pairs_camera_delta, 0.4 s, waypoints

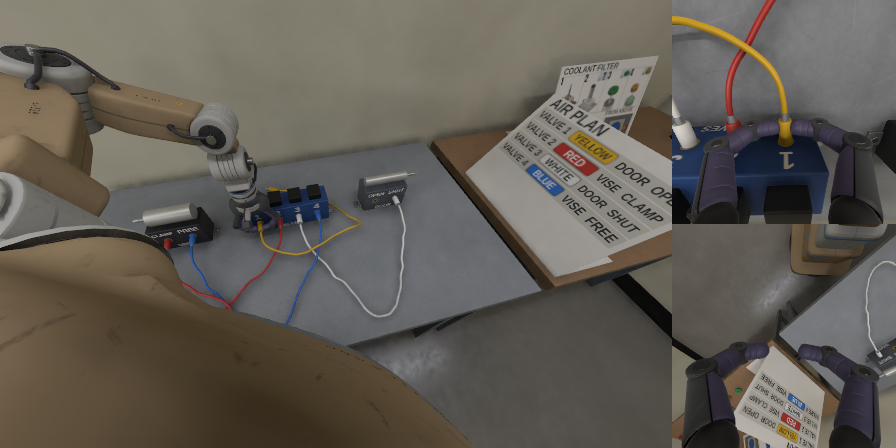R 442 70 242, 1 58 82, -86 -42 30, 30, tips 0 -24 130, 0 23 130. L -213 17 644, 0 59 80, -97 20 -14, 9, tips 0 14 129, 0 -11 130. Base. Head 31 54. Camera 567, 0 -58 -81

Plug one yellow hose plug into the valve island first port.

R: position x=+0 y=+0 z=+0 thumb thumb_x=+0 thumb_y=-1 thumb_z=+0 index index_x=+0 index_y=+0 index_z=+0 | L: position x=+0 y=-1 z=-4 rotation rx=-0.1 ry=+0.0 rz=+0.1 grip=+24 thumb thumb_x=+0 thumb_y=+11 thumb_z=+1 index index_x=+0 index_y=-13 index_z=+0 | base forward=+0 left=+0 turn_left=+0.0
